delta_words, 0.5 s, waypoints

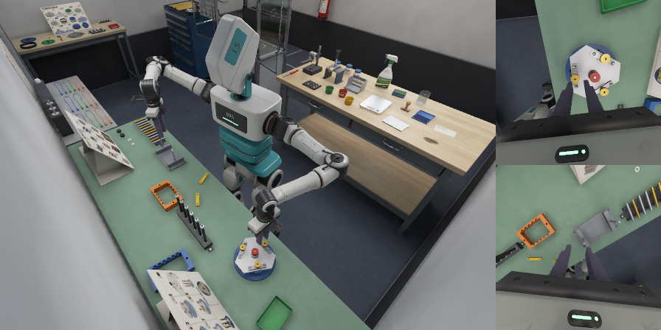R -442 824 1055, 0 100 0, 2 0 100, 37. L 60 970 534, -1 100 0, -72 -1 -69, 28. Base. Camera 1935, 0 71 70, 100 0 0

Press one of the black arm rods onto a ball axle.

R right 0 L left 185 up 78 away 27 cw 15 B500500500
